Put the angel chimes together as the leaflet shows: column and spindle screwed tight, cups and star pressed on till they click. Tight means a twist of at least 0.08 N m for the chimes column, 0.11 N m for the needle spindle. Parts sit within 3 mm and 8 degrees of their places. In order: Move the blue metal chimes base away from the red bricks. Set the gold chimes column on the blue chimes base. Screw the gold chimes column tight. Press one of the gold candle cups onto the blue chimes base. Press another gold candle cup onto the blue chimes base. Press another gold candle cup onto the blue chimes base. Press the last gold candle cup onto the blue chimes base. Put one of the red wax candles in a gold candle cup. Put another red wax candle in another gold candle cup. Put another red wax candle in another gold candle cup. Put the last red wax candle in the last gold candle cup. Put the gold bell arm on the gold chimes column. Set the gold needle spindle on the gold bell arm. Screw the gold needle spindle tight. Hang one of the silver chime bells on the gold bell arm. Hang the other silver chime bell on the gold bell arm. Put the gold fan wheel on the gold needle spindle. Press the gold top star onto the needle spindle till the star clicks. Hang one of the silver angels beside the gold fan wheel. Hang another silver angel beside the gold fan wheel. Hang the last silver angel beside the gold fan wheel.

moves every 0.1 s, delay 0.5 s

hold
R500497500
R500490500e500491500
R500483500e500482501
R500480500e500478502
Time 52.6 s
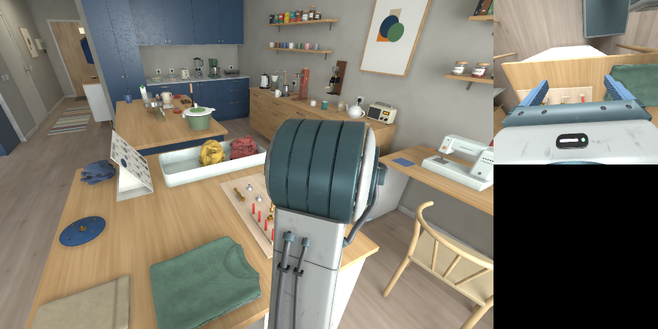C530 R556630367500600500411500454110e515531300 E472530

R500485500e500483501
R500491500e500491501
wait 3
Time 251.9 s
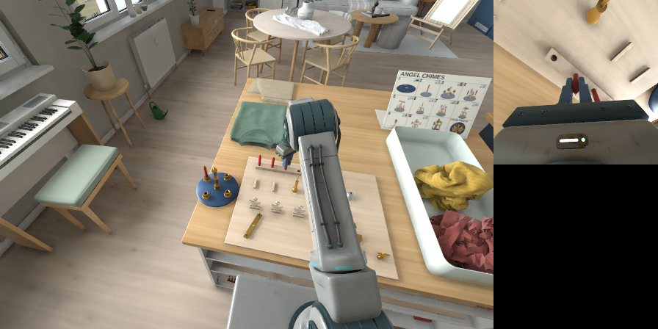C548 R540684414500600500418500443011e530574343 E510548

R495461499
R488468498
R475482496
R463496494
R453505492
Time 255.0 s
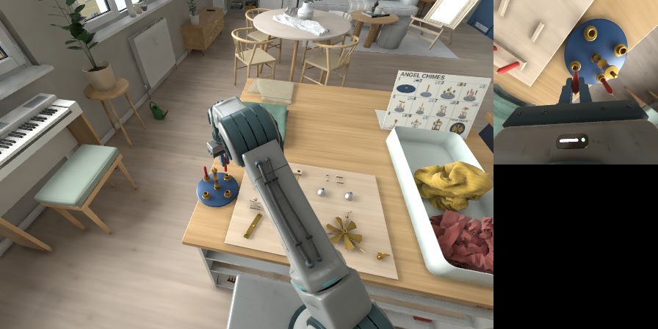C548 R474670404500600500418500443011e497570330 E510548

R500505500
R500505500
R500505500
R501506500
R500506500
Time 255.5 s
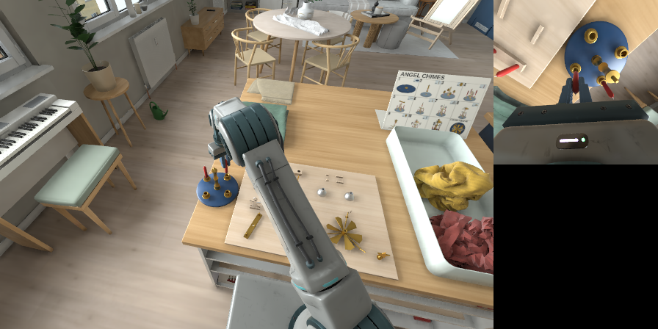C548 R475672402500600500418500443011e497569330 E510548

R500505500
R500505500
R500505500
R500506500
R500505500
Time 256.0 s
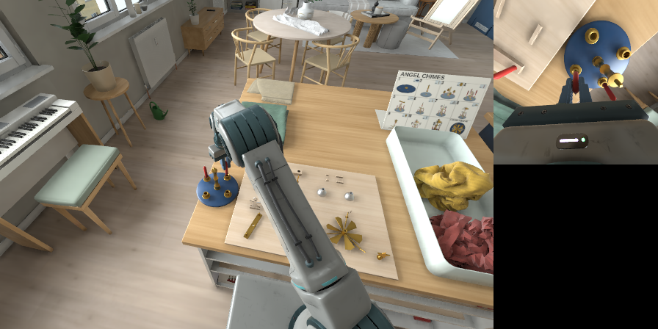C548 R475675402500600500418500443011e497571331 E510548

R501505500
R501505500
R500506500
R500506500
R500504500
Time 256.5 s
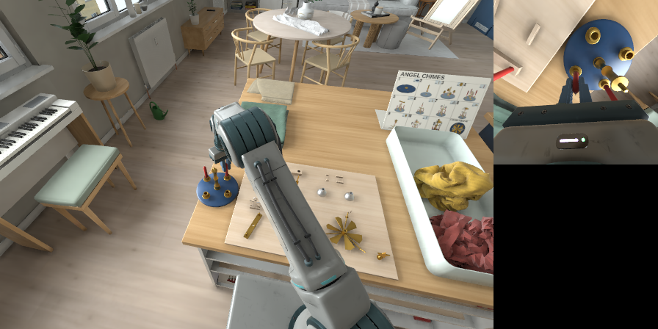C548 R475678403500600500418500443011e497572331 E510548

R500500500
hold
hold
hold
hold
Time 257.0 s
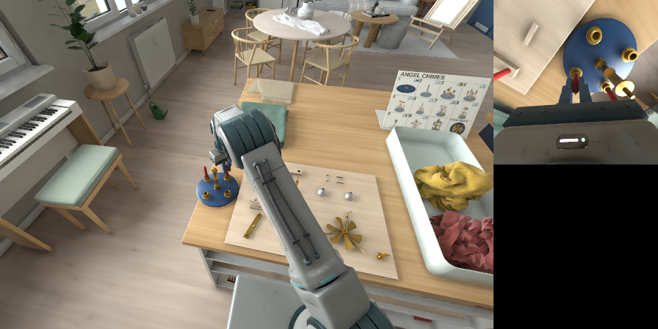C548 R475680403500600500418500443011e497574332 E510548

hold
R500500500500500500516
hold
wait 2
R501498499
R501493499
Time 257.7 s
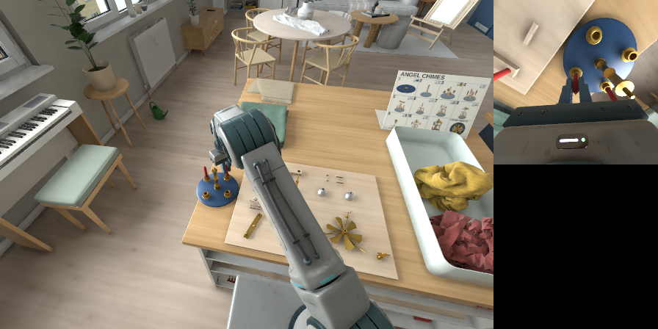C548 R475680403500600500418500443011e497574332 E510548

R500485500
R500474500
R501466500
R503463501
R508467503
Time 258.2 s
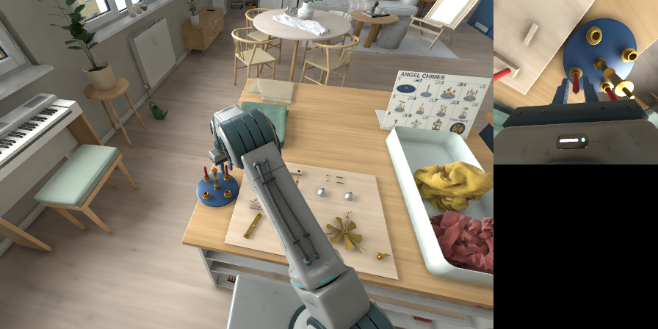C548 R475680402500600500418500443027e497574332 E510548

R519479506
R531491509
R541502511
R546507513
R548510514
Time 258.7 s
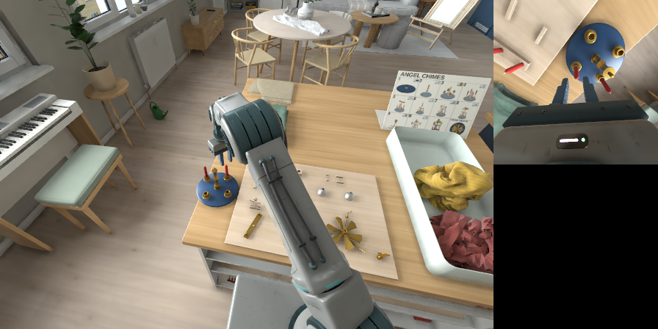C548 R476665403500600500418500443027e499567329 E510548

R548511514
R548510514
R548510514e519508511
R546509513e519509511
R540508512
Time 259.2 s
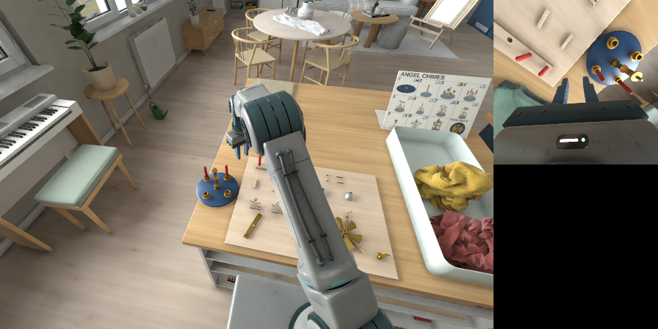C548 R494663408500600500418500443027e507564331 E510548

R530506509
R519504506
R508502502
hold
hold
